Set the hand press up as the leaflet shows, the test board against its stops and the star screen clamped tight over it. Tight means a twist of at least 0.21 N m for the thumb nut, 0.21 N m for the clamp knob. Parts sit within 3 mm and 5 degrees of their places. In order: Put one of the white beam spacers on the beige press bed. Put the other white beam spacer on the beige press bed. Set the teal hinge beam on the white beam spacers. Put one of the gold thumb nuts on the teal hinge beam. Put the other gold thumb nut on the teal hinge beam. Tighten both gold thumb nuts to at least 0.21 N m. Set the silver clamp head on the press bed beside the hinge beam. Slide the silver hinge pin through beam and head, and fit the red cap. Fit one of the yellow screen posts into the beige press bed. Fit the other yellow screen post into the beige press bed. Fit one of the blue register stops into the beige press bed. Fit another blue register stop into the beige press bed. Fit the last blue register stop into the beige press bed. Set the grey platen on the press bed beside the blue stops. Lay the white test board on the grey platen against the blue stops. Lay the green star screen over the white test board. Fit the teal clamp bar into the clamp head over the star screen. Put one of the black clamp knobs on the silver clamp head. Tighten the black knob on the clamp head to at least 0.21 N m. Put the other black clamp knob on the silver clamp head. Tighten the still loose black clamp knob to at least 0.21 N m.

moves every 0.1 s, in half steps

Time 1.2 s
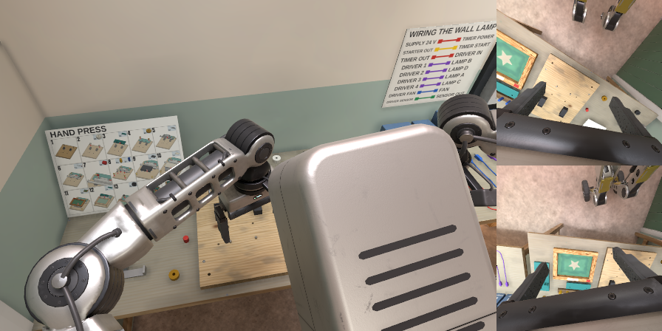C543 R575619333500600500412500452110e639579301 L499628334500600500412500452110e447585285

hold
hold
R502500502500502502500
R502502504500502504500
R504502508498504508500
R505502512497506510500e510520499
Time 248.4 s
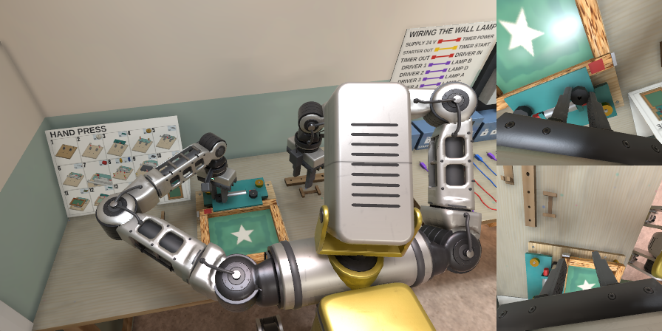C543 R535658395500600500552500414044e605589382 L472683401500600500415500553027e425633346

L498502500500610500500
L496500500500610500500
L496500500500608500500
L496500500500608500500e498502498
L498500502500608500500
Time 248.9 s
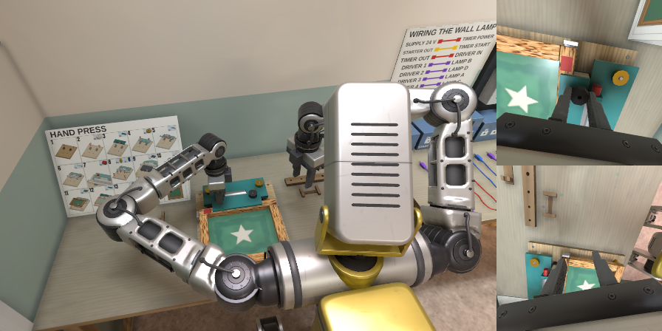C543 R535658395500600500552500414044e605589382 L472684401501600500501500600027e425634346

L498500502500608500500
L498500502500608500500e500502500
R500500502 L498500504500610500500
L498500504500610500500
L498500504500608500500e500498500
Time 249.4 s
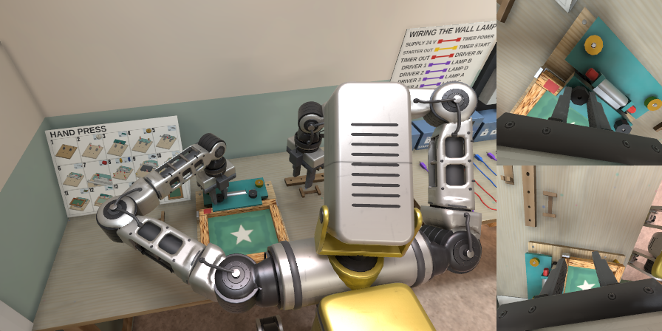C543 R535658395500600500552500415044e605589382 L472684400500600499586500551027e425635346

L500500504500608500500
L500500504500608500500
L500500504500608498500
L502500504500602498500e500498500
L502500504502564500500
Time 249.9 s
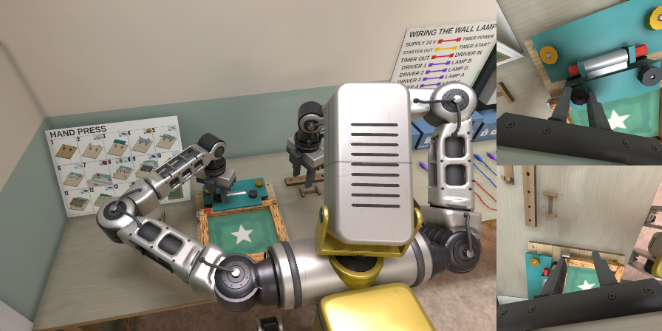C543 R535658395500600500552500414044e605589382 L472684400500600499590500456027e425635346

hold
L504500504500504498500
hold
hold
R494508494500492500500 L504500504500498500515
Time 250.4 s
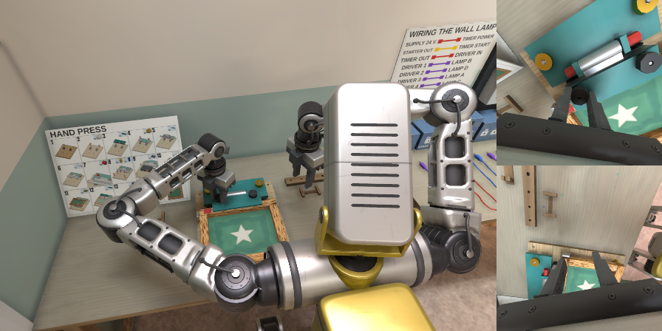C543 R535658395500600500552500414044e605589382 L472684400499600499584500446027e425635346

R487516487500482500500 L504500502500496500500
R483522483500472500500 L502500500500484500500
R481522481500468500500 L502500498500466498500
R483524481500466500500 L502500498500434500500
R483524483500464500500 L502502500500404500500
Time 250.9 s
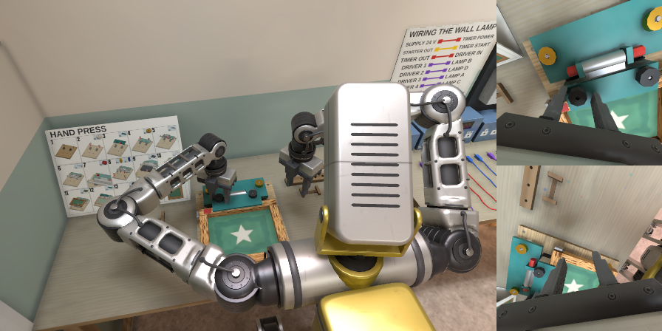C543 R531664390500600500571500430044e601592385 L473684401500600499596500472042e425635347

R483522483500464500500 L502502500500392500500
R481522481500466500500 L500500500500392500500e500492498
R483522483500466500500 L498498500500392500500
R483522483500464500500 L500498500500390500500
R483522481500464500500 L500500500500390500500
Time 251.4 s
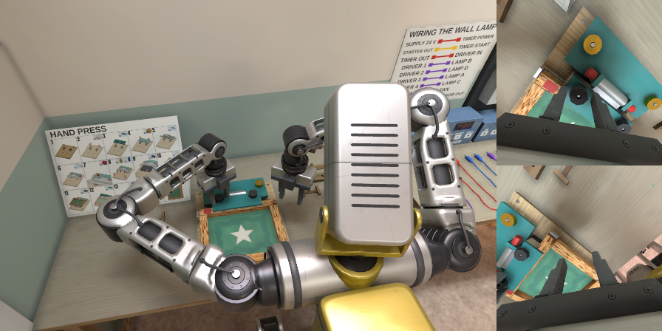C543 R526670385500600500591500458044e596596388 L473684401501600499574500567042e425634346

R483522481498466502500 L500500502500390500500e500496500
R483522481498466502500 L500500502500390500500
R481522483500466500500 L500500500500392500500
R481522483502466500500 L500502498500392500500e500492498
R483522485500466500500 L500500500500390500500
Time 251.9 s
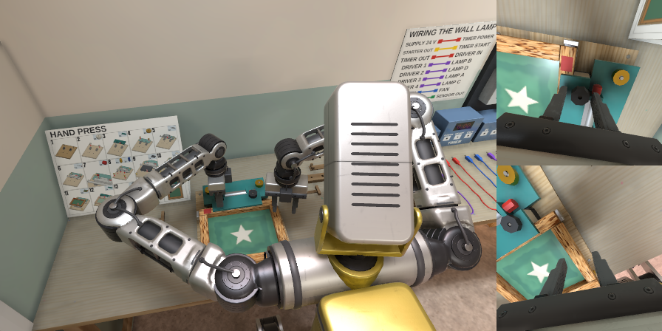C543 R521676380500600500599500490044e590600390 L472684400501600500481500598042e425633346

R487524487500466500500 L500500500500390500500
R487526489500468500500 L500500500500390500500
R491524489500476500500 L500500500500390500500e500496500
R494520494500486500500 L500500500500392500500
R498512498500494500500 L500500500500392500500e500490498
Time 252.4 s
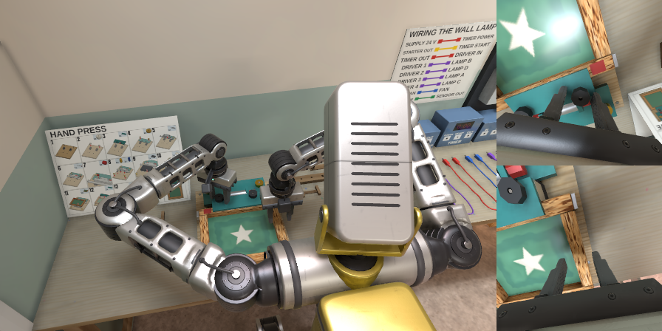C543 R519682378500600500599500515044e585604392 L473684400500600501406500534042e425632346

L500500500500390500500
L500498500500390498500
L500500500500390498500
L498500500500390500500e500492498
L500500500500390500500
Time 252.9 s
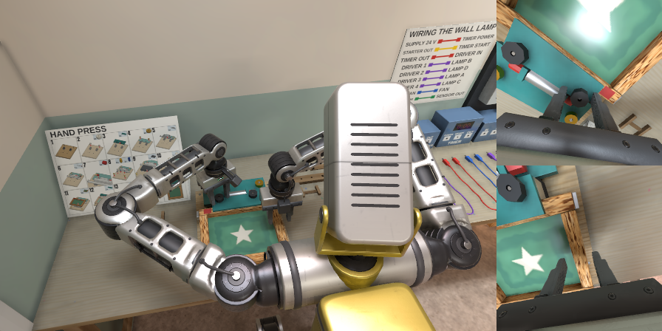C543 R519683377500600500599500515044e585605392 L473684400499600501423500437042e425631346

L500500500500392500500
L500500500500392500500
L500500500500390500500e500496500
L500500500500398500500
L500500500500436500500
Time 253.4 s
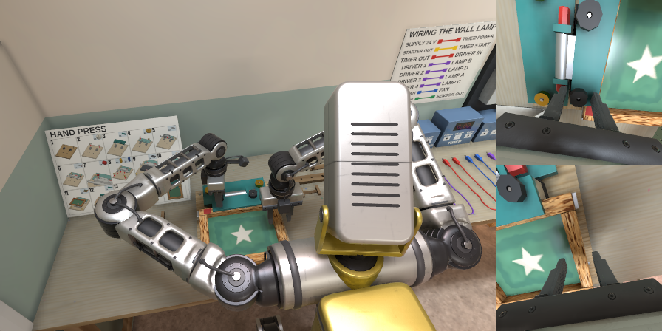C543 R519683378500600500599500515044e585605392 L473684400499600500512500401042e426630346

hold
hold
L500500500500500500474
hold
hold
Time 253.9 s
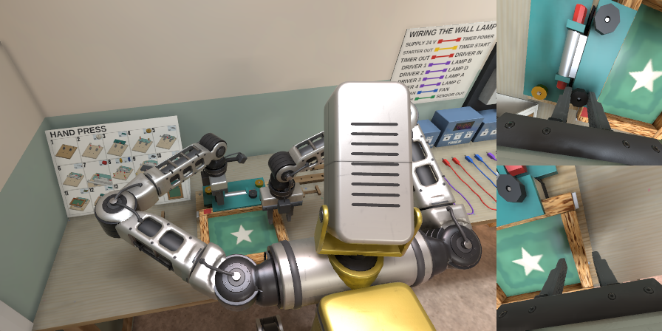C543 R519683378500600500599500515044e585605392 L473684401499600500522500403027e426630346

hold
L500500500500508500500
L500500498500544500500
L500500498500582500500e500496498
L500500500500600500500
